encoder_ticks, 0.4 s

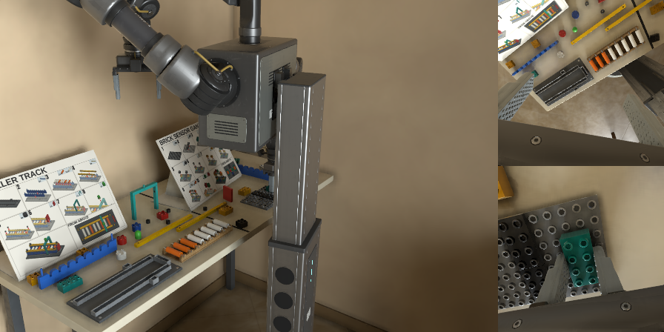R joints 36 79 -123 119 -4 -38 -69, 110 -463 26, 1 -1 -100, -21 -98 1, 30. L joints 133 17 -99 127 -67 35 -37, 371 99 511, 0 0 -100, -87 -49 0, 110. Torso joints 903. Base. Camera -477 1355 855, 34 -87 -36, -93 -37 2
2453,2944,654,3398,2006,1611,1258,30,3563,2247,926,3490,1284,2449,1623,110,903,0,0,2048

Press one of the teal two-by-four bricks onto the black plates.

2456,2945,655,3395,1998,1620,1262,46,3563,2247,926,3490,1284,2449,1623,110,903,0,0,2048
